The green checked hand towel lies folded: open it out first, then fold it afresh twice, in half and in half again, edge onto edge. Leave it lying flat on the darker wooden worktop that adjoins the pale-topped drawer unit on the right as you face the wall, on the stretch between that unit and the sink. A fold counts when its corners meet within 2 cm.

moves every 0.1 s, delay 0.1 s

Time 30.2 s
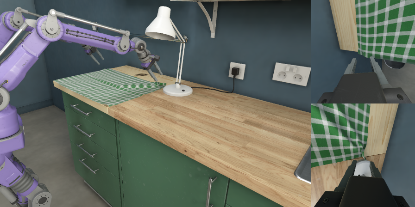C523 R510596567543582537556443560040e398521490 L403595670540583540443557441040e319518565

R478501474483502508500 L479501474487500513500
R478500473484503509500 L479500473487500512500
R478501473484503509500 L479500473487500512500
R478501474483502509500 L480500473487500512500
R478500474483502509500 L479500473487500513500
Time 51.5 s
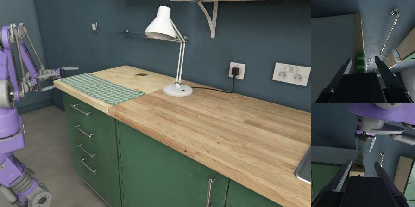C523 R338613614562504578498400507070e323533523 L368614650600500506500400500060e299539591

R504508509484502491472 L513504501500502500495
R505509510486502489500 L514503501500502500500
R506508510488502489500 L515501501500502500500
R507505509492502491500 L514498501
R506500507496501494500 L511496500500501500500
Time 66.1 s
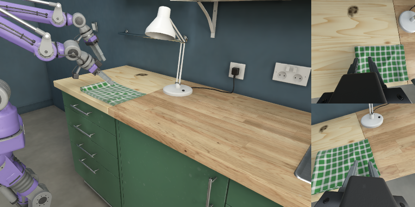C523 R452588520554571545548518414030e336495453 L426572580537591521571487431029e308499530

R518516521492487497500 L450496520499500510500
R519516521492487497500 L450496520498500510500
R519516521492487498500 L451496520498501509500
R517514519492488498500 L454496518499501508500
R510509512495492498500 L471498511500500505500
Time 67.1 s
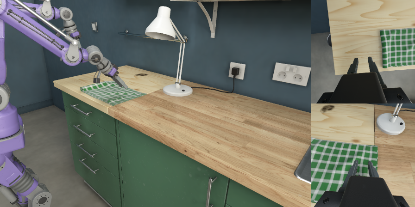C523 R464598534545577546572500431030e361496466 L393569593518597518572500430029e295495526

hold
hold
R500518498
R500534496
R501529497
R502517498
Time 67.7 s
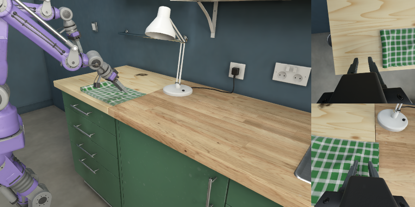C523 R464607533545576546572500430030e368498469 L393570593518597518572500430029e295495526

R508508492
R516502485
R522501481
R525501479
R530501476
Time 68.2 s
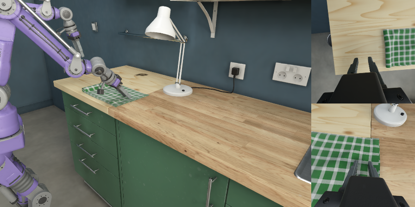C523 R472610526545576546572500431030e374500470 L393569592518597518572500430029e295495526

R533501472
R535501470
R536501470
R536501470
R535501470
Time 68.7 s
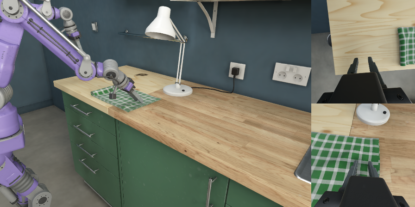C523 R489610511545576547572500431030e384504467 L393569592518597518572500430029e295495526

R535501470
R535501470
R536501470
R536501470
R535501470
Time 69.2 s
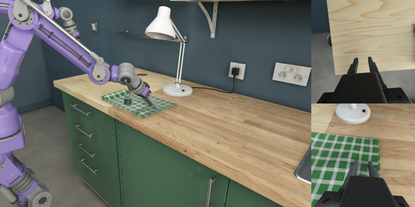C523 R506610496545576547572500431030e394509463 L393569593518597518572500430029e295495526

R535501470
R536501470
R535501471
R531501474
R527501477
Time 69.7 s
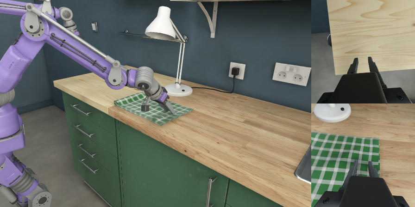C523 R525610480545576547572500431030e406518457 L393569593518597518572500430029e295495526

R523501480
R520501482
R513501489
hold
hold
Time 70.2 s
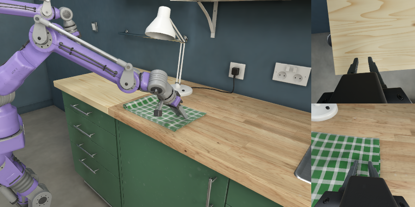C523 R536610470545576546572500431030e413525453 L393569592518597518572500430029e295495526

hold
R500481499
R498462498
R487458494
R475463488
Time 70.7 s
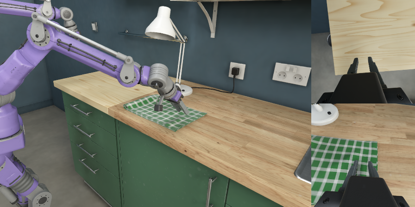C523 R535600469545577546572500431030e407520453 L394569592518597518572500430029e295495526

R468470484
R464476482
R463479481
R462480481
R462479482
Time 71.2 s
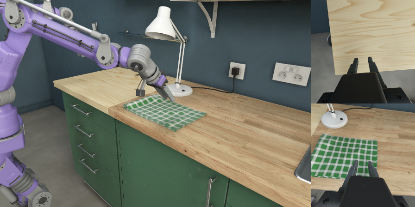C523 R518586461545576546572500430030e393508452 L393569593518597518572500430029e295495526

R463479481
R463479481
R465481482
R478489490
R494497497
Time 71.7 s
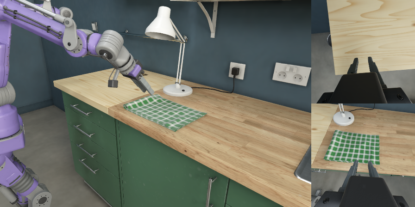C523 R497574451545576546572500430030e375499453 L393569593518597518572500430029e295495526

R501500500
hold
hold
hold
hold
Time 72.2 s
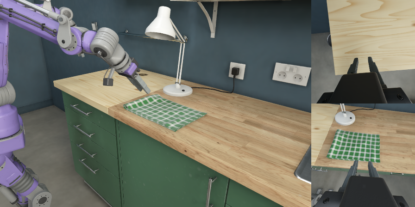C523 R496573450545577546572500430030e373498454 L393569592518597518572500430029e295495526

hold
hold
hold
hold
hold
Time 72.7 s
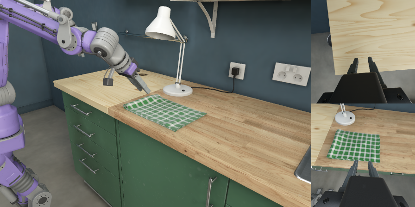C523 R496573450545577546572500431030e373498454 L393569593518597518572500430029e295495526

hold
hold
hold
hold
hold
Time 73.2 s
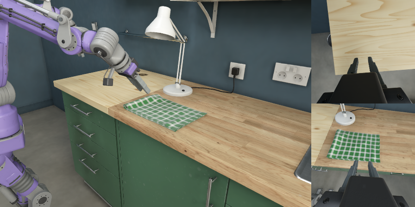C523 R496573450545577546572500431030e373498454 L393569592518597518572500430029e295495526

done
